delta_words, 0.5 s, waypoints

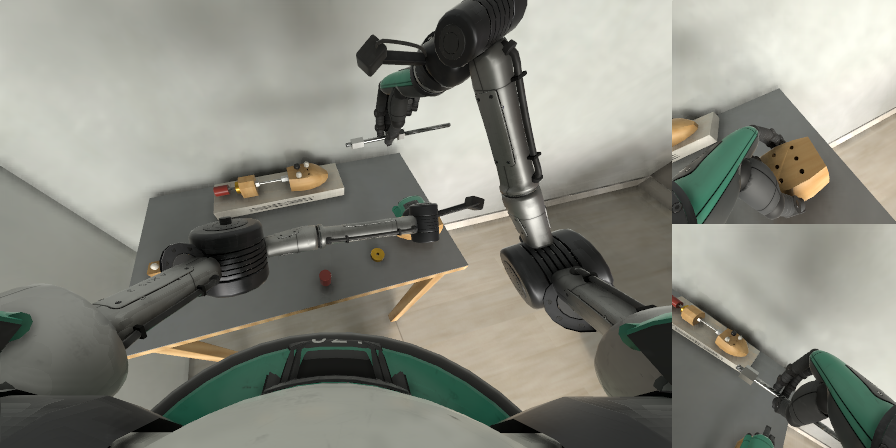R 97 278 387, -1 100 0, -25 0 97, 3, tips 15 35 124, 24 54 125, 6 52 125, -10 43 56, -22 42 51. L 227 535 356, 36 93 6, 17 0 -99, 76, tips 15 -4 125, 24 -94 126, 6 -95 125, -10 -40 60, -21 -39 54. Base. Head 0 54. Camera 1392, 0 83 55, 100 0 0

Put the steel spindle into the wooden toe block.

R left 1 up 1 near 1 close 3t500511497i499495498m499494498r500499500l500500500 L left 116 up 13 away 2 ccw 2 close 15t503454490i498524499m500523497r500499497l500499497 B500500500
